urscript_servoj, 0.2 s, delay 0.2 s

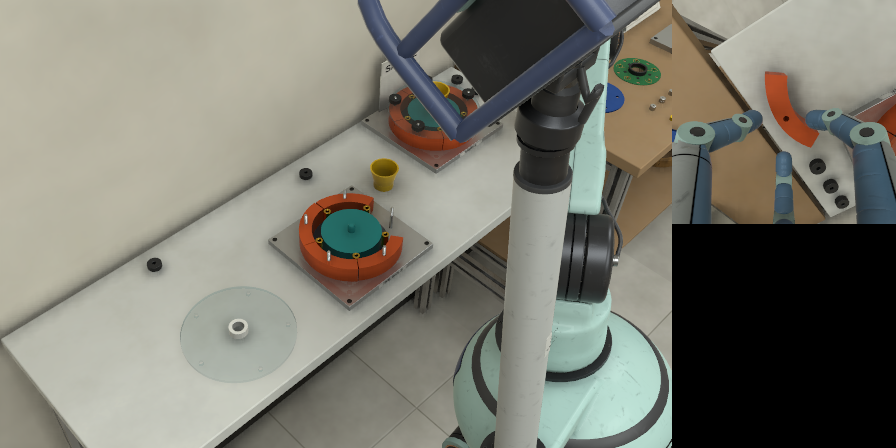R joints 67 60 54 11 71 -94, 250 -586 903, 2 14 -99, 93 37 7, 49, tips 0 -32 147, 28 16 147, -28 16 146. Torso joints 288. Base. Camera -211 755 1932, 42 -55 -72, -79 -61 1
servoj([1.1692, 1.0426, 0.9446, 0.1942, 1.2345, -1.6343])
rq_move(167)
set_thumb([0.000, -0.032, 0.147])
set_index([0.028, 0.016, 0.147])
set_middle([-0.028, 0.016, 0.146])
set_torso([0.288])
set_base([0.000, 0.000, 0.0000])

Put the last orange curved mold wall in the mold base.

servoj([1.1684, 1.0487, 0.9605, 0.1959, 1.2126, -1.6380])
rq_move(168)
